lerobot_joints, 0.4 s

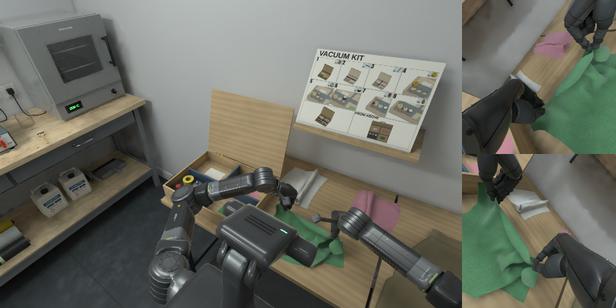R joints 108 36 -94 105 68 -65 54, 548 -68 97, -1 0 -100, 93 37 -1, 0, tips 14 39 126, 16 52 126, 7 45 63, -10 43 56, -22 42 51. L joints 83 40 -62 104 61 -79 33, 562 126 100, 0 0 -100, -91 42 0, 0, tips 15 -44 124, 21 -51 126, 2 -46 125, -12 -47 122, -27 -49 109. Torso joints 187. Base. Camera -95 -133 903, 62 50 -60, 59 -81 -6
{"right_j1.pos": 107.6, "right_j2.pos": 35.5, "right_j3.pos": -94.5, "right_j4.pos": 105.2, "right_j5.pos": 67.9, "right_j6.pos": -64.9, "right_j7.pos": 54.3, "right_grip.pos": 0, "right_thumb_x.pos": 13.6, "right_thumb_y.pos": 38.9, "right_thumb_z.pos": 125.5, "right_index_x.pos": 16.5, "right_index_y.pos": 52.1, "right_index_z.pos": 125.8, "right_middle_x.pos": 6.6, "right_middle_y.pos": 45.2, "right_middle_z.pos": 62.6, "right_ring_x.pos": -10.1, "right_ring_y.pos": 42.7, "right_ring_z.pos": 55.7, "right_little_x.pos": -21.8, "right_little_y.pos": 41.9, "right_little_z.pos": 51.1, "left_j1.pos": 83.0, "left_j2.pos": 39.8, "left_j3.pos": -61.6, "left_j4.pos": 104.0, "left_j5.pos": 61.2, "left_j6.pos": -79.2, "left_j7.pos": 33.4, "left_grip.pos": 0, "left_thumb_x.pos": 14.7, "left_thumb_y.pos": -43.5, "left_thumb_z.pos": 124.1, "left_index_x.pos": 21.4, "left_index_y.pos": -50.8, "left_index_z.pos": 125.8, "left_middle_x.pos": 2.5, "left_middle_y.pos": -46.1, "left_middle_z.pos": 125.1, "left_ring_x.pos": -12.5, "left_ring_y.pos": -46.9, "left_ring_z.pos": 122.0, "left_little_x.pos": -27.2, "left_little_y.pos": -49.1, "left_little_z.pos": 108.7, "t1.pos": 187.1, "forward.pos": 0.0, "left.pos": 0.0, "turn_left.pos": 0.0}

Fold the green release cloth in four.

{"right_j1.pos": 104.1, "right_j2.pos": 33.6, "right_j3.pos": -95.4, "right_j4.pos": 99.2, "right_j5.pos": 65.8, "right_j6.pos": -61.2, "right_j7.pos": 51.3, "right_grip.pos": 0, "right_thumb_x.pos": 17.3, "right_thumb_y.pos": 66.8, "right_thumb_z.pos": 114.5, "right_index_x.pos": 21.5, "right_index_y.pos": 27.0, "right_index_z.pos": 113.8, "right_middle_x.pos": 6.6, "right_middle_y.pos": 44.6, "right_middle_z.pos": 62.7, "right_ring_x.pos": -10.6, "right_ring_y.pos": 42.5, "right_ring_z.pos": 55.7, "right_little_x.pos": -21.4, "right_little_y.pos": 41.9, "right_little_z.pos": 51.2, "left_j1.pos": 80.8, "left_j2.pos": 37.3, "left_j3.pos": -62.8, "left_j4.pos": 96.8, "left_j5.pos": 59.0, "left_j6.pos": -74.4, "left_j7.pos": 29.3, "left_grip.pos": 0, "left_thumb_x.pos": 18.6, "left_thumb_y.pos": -70.4, "left_thumb_z.pos": 111.0, "left_index_x.pos": 19.2, "left_index_y.pos": -33.8, "left_index_z.pos": 118.3, "left_middle_x.pos": 4.6, "left_middle_y.pos": -38.8, "left_middle_z.pos": 121.1, "left_ring_x.pos": -12.5, "left_ring_y.pos": -47.0, "left_ring_z.pos": 122.1, "left_little_x.pos": -27.1, "left_little_y.pos": -49.0, "left_little_z.pos": 108.7, "t1.pos": 187.0, "forward.pos": 0.0, "left.pos": 0.2, "turn_left.pos": 0.0}
